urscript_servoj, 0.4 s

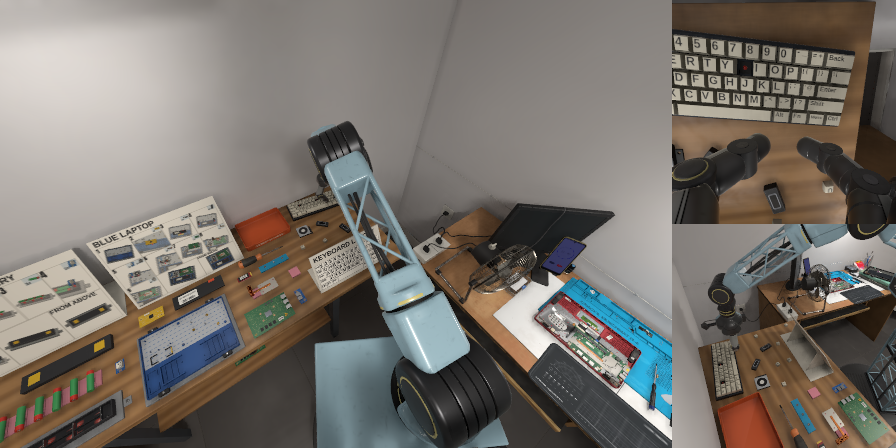R joints -21 66 -18 64 17 51 69, 906 148 87, 3 -7 -100, 40 -91 7, 27, tips 0 -26 176, 30 125 157, 0 24 178, -30 121 161. Torso joints 630. Camera 16 198 956, 63 -5 -77, -8 -100 0
servoj([-0.3580, 1.1603, -0.3210, 1.1190, 0.2894, 0.8918, 1.2006])
rq_move(210)
set_thumb([0.000, -0.026, 0.176])
set_index([0.030, 0.125, 0.157])
set_middle([0.000, 0.024, 0.178])
set_ring([-0.030, 0.121, 0.161])
set_torso([0.630])

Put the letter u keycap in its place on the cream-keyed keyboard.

servoj([-0.2296, 1.0425, -0.2541, 1.3725, 0.2911, 0.7579, 0.9674])
set_thumb([0.000, -0.027, 0.176])
set_index([0.030, 0.124, 0.157])
set_ring([-0.030, 0.125, 0.157])
